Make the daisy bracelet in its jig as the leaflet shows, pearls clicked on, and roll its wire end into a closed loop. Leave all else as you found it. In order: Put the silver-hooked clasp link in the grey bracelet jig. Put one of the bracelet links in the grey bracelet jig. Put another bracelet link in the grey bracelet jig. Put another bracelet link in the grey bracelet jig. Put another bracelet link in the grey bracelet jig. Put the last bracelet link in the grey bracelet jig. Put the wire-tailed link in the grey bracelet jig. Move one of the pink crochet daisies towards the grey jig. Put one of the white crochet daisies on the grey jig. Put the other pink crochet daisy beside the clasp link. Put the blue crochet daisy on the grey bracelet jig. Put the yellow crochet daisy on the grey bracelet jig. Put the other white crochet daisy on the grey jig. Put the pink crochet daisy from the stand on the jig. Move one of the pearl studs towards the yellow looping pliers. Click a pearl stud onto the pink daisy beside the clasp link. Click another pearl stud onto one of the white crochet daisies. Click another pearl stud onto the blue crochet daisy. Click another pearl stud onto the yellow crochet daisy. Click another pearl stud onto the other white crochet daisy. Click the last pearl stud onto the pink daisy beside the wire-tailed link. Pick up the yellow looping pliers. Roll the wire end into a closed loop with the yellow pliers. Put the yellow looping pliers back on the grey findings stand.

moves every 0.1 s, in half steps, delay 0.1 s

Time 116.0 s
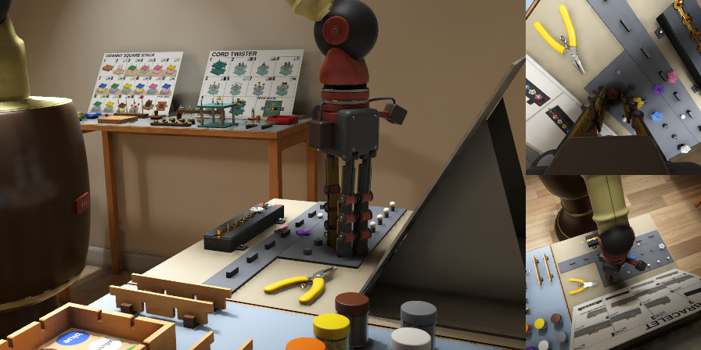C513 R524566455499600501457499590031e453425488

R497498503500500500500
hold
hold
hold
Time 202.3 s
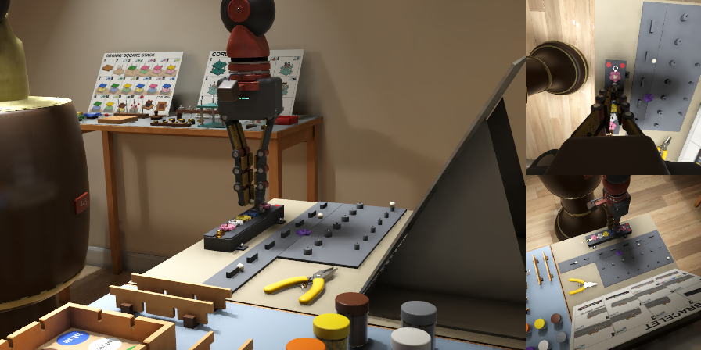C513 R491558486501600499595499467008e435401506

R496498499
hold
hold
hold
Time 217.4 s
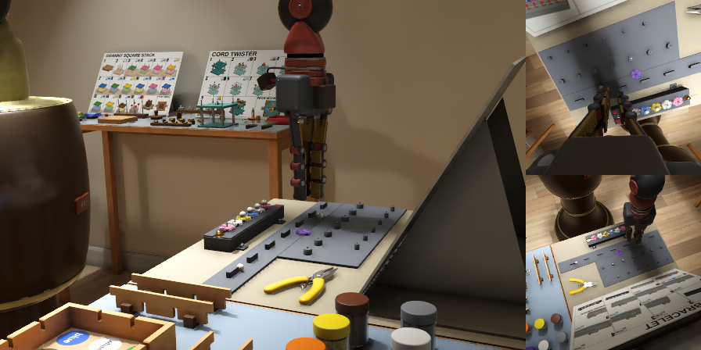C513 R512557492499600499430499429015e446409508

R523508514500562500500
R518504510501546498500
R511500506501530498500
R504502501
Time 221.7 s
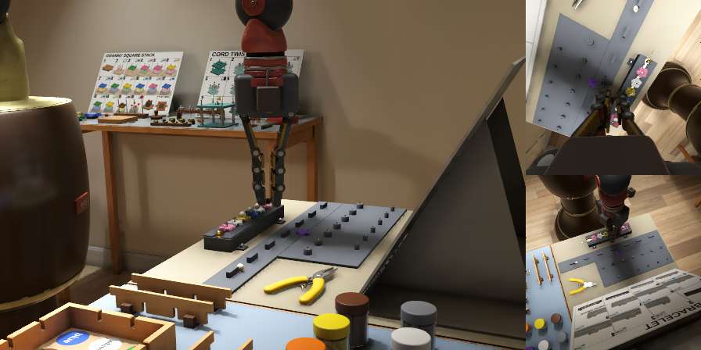C513 R497556480499600500400499494008e436403501

R450504467499514502500
R470502482499508502500
R488502492
R496504499
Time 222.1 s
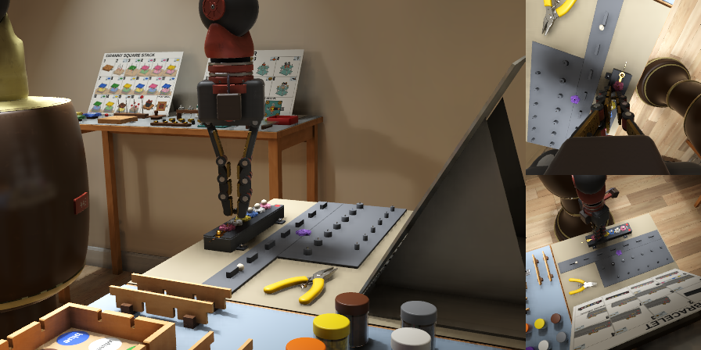C513 R485557471499600501400499506008e431402496

R499502502
hold
hold
hold
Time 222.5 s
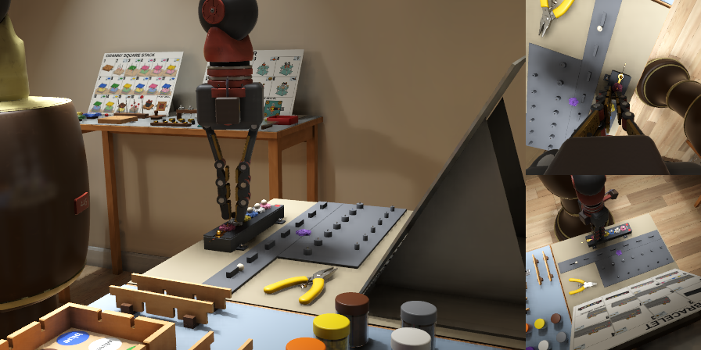C513 R484559471499600500400499507008e432402496

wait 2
R499498502
R498498506
R499498510
hold
R498498506
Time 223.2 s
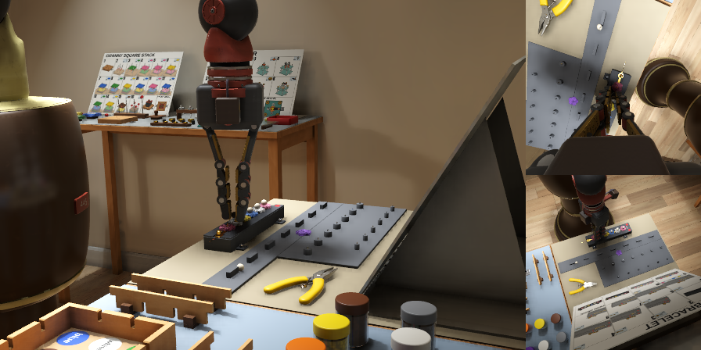C513 R484559472499600500400499507008e432402496

hold
hold
R497502501
R497504501
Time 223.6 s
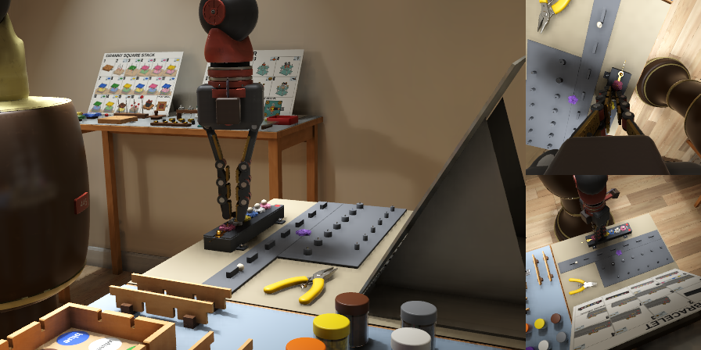C513 R484559472499600500400499507008e432402497

R499504502
R499500502
R497500501
R497500501
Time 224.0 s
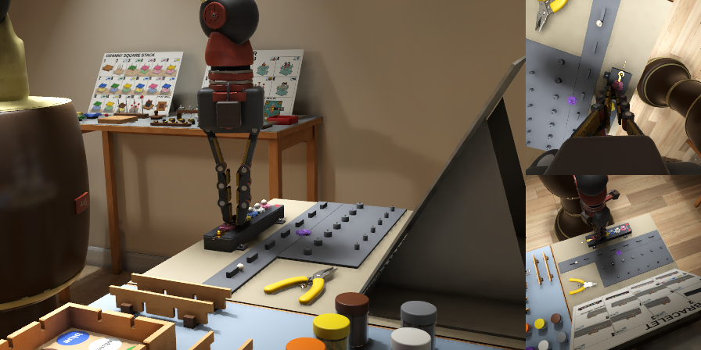C513 R484560472499600500400499507008e433403496

R497502501
hold
R497502501
R497504501
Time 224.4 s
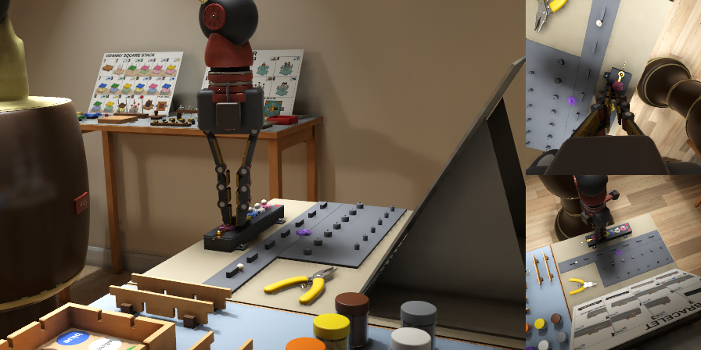C513 R484561472499600500400499507008e433403496

hold
R499498502
hold
R497498501
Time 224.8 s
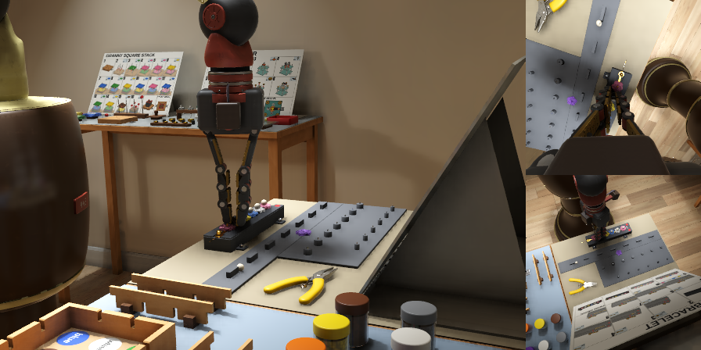C513 R484561472499600501400499507008e433403496

hold
hold
hold
R497498501500500500514
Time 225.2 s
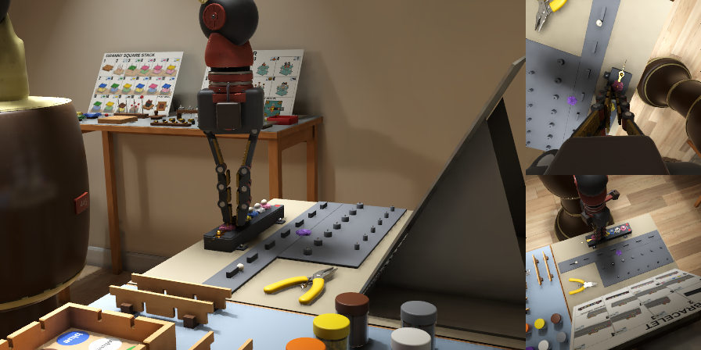C513 R484561472499600500400499507008e433403496

R497498501500500500507
hold
hold
hold
hold
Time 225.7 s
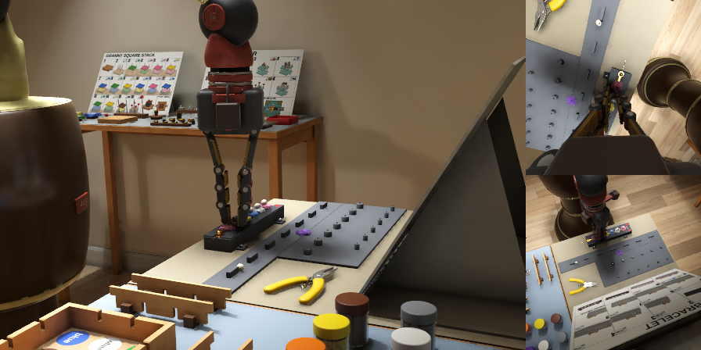C513 R484561473499600501400499507015e433403496

hold
R500488500
R500476500
R501472492498494499500
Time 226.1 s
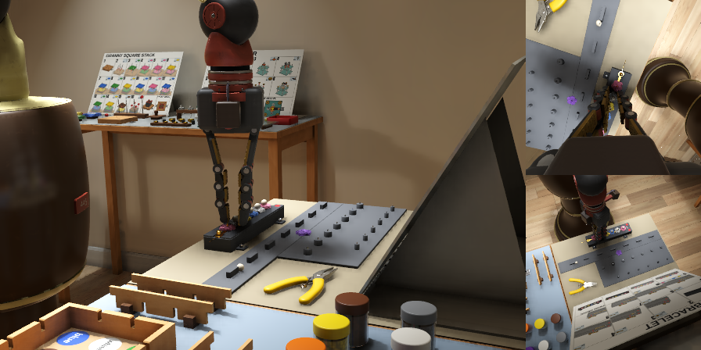C513 R484560472499600501400499507015e432403496

R502480480498484499500
R506488454500468500500
R513490425500450500500
R517492407500438500500
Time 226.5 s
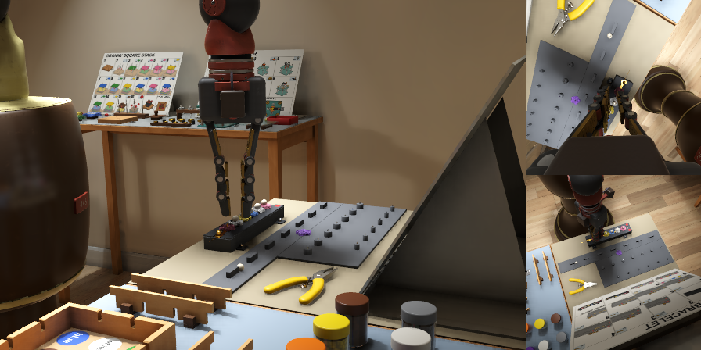C513 R485556466499600500400499491015e431402495

R516494404500436500500
R516498409500438500500
R514502416498442499500
R510504436498452499500
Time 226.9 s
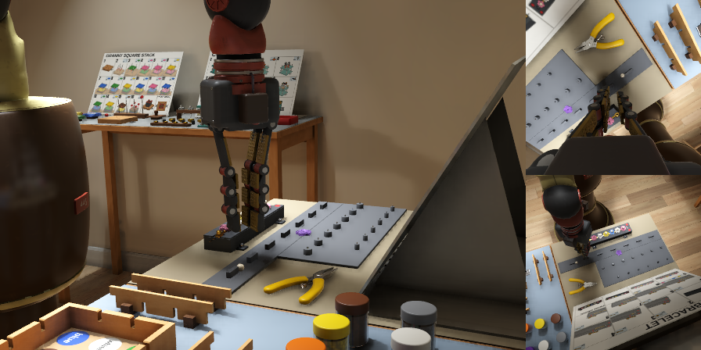C513 R488556446499600501414499448015e432406485

R503502459498468499500
R500502479498484499500
R498504493498494499500
R497508501498498499500
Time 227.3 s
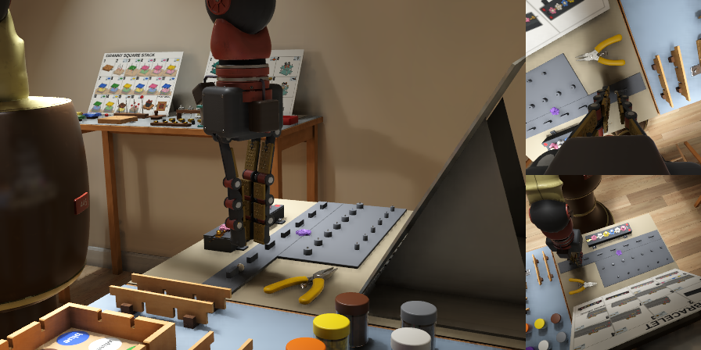C513 R489557437499600500426499432015e433410479

R499506504
hold
hold
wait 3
R497496503
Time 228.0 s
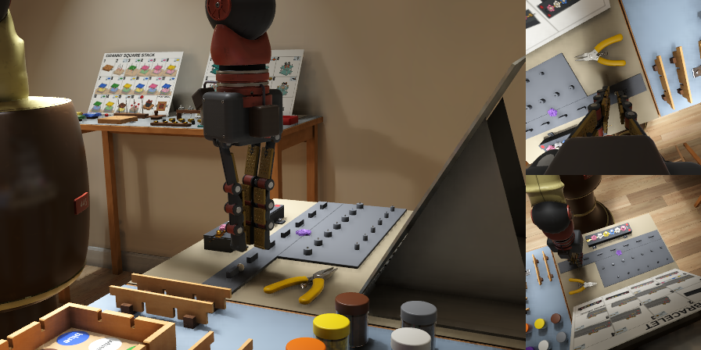C513 R489559437499600499427499432015e434411479

hold
hold
R499498504
R498504506
R498510508
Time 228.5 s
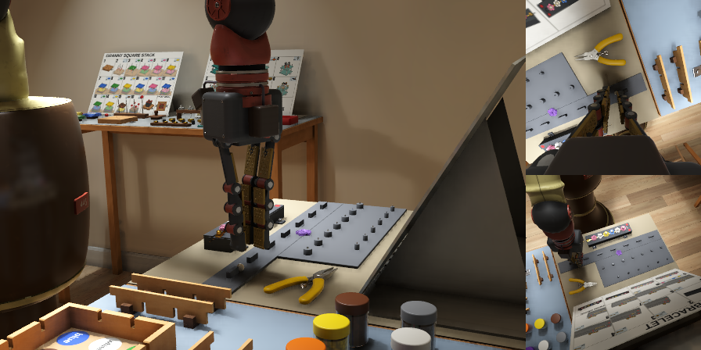C513 R489559438499600499427499432015e434411479

R498516508
R498516506
R499512502
R499508502
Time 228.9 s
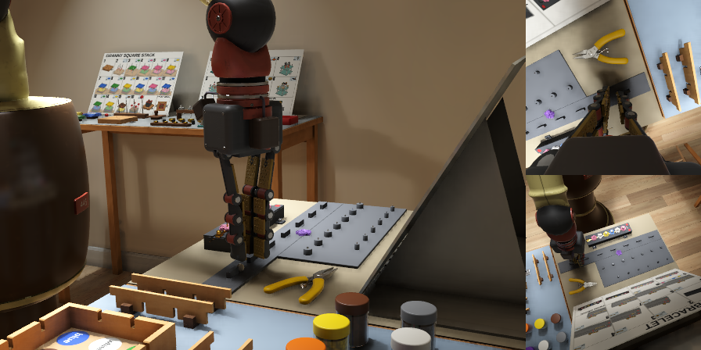C513 R489563439499600500427499432015e435413479

R497504501
R497502503
hold
R497500501
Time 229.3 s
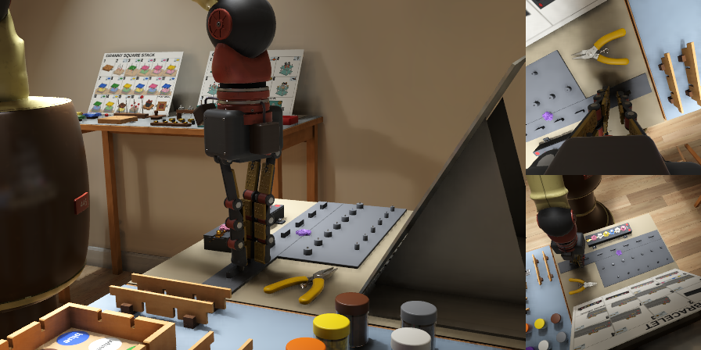C513 R489564439499600499427499432015e436414478

hold
hold
hold
hold
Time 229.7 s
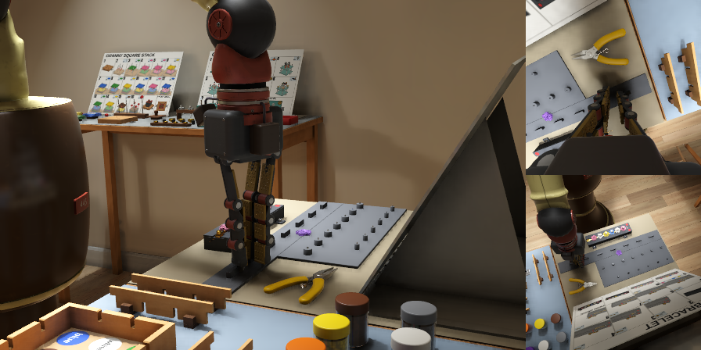C513 R489564438499600499427499432015e436414478

hold
R496498505
R494498505
R493498508
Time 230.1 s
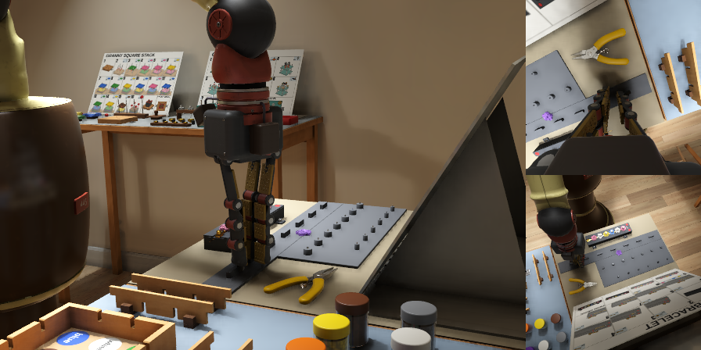C513 R489564439499600499427499432015e436414478

R491498508
R491498510
R491498508
R491498510
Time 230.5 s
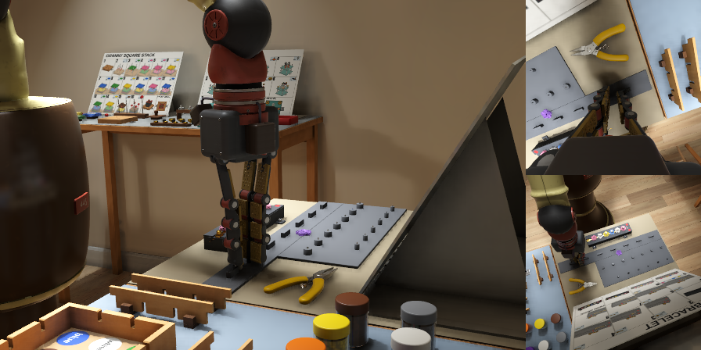C513 R487564440499600499427499432015e435413479

R490500512
R491500510
R491500510
R494498506
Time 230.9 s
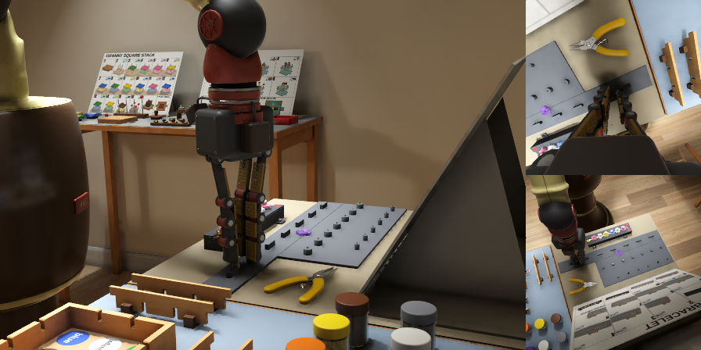C513 R486564441499600499427499432015e434412480

R496498507
hold
R497496503
R497494503
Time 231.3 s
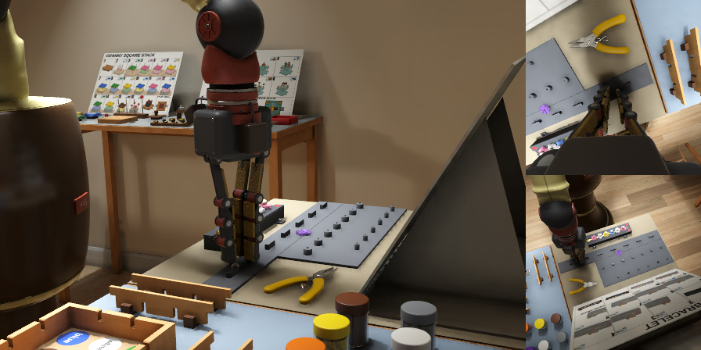C513 R485565442499600499427499432015e434412480

R497492501
R496488499
R495486496
R493486496500498500500
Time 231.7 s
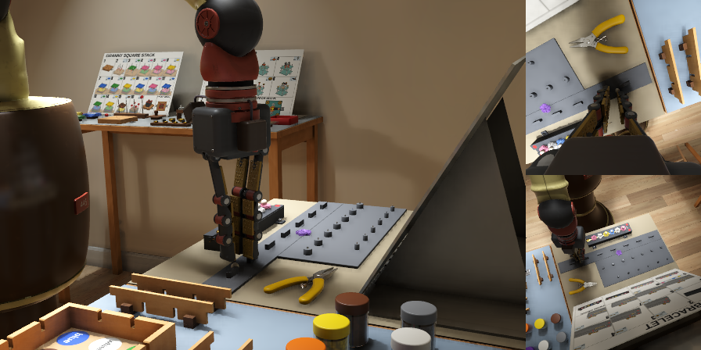C513 R485563442499600499427499432015e434411480

R491488495
R491490495500498500500
R493492496
hold
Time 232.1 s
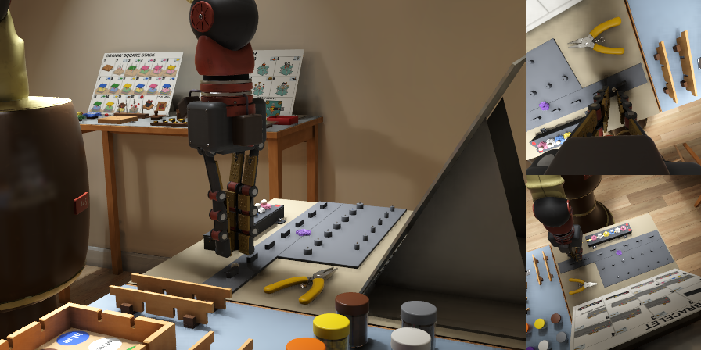C513 R484562441499600500428499431015e432410480

hold
hold
R500506500
R500514500
R498520499
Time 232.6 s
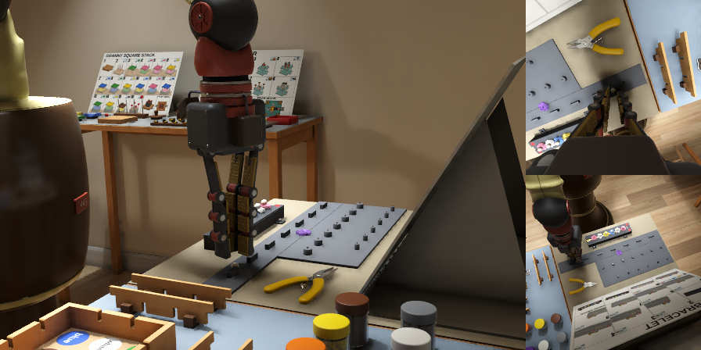C513 R484563440499600500428499431015e432410479

R500516500
R499510502
R499504504
R497500503
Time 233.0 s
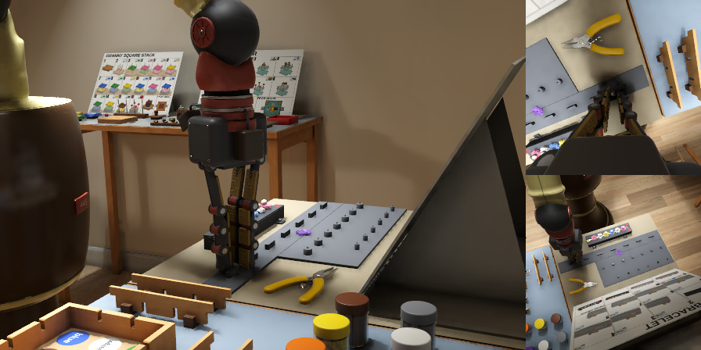C513 R484566440499600500428499431015e434413478

R497498501
hold
R497498501500500500485
hold
hold
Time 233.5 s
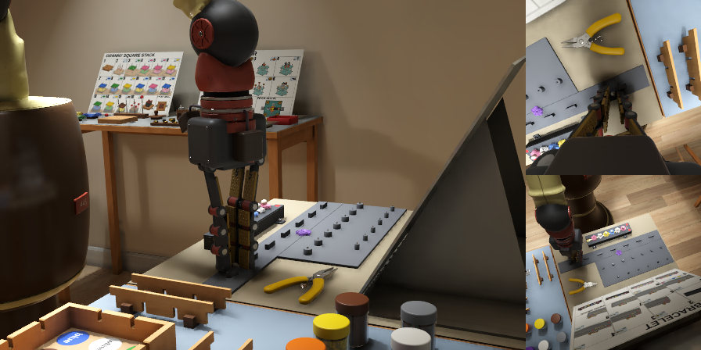C513 R484567440499600500428499431015e434413478

hold
hold
hold
hold
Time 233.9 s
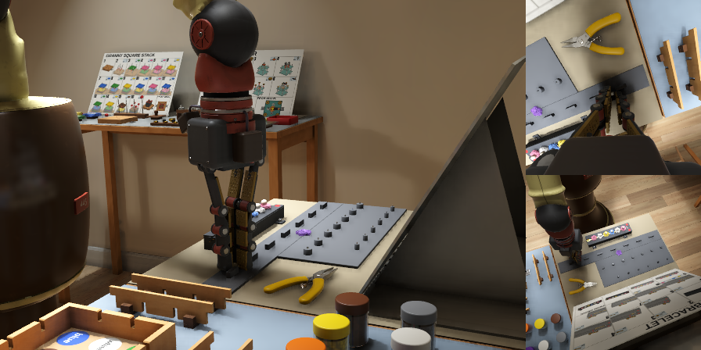C513 R484567440499600500428499431008e434414478

hold
R499494502
R497480501
R497466503
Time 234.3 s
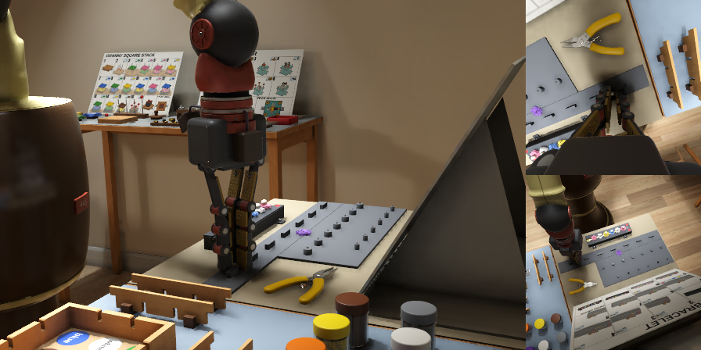C513 R484566440499600500428499431008e434414478

R494456519500496500500
R491454541500494500500
R490460572500490500500
R488468597500486500500
